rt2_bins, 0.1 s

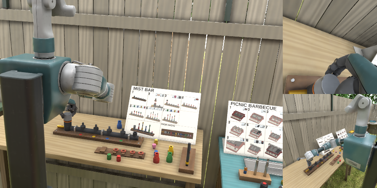R 525 162 111, 2 0 -100, 87 -49 2, 40, tips 16 20 124, 24 74 125, 6 75 126, -10 43 56, -22 42 51. Base. Camera -869 -568 745, 93 20 -30, 22 -97 5

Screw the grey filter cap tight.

0 128 128 128 128 128 128 189 128 128 128 128 128 128 128 128 128 128 128 128 128 128 128 128 128 128
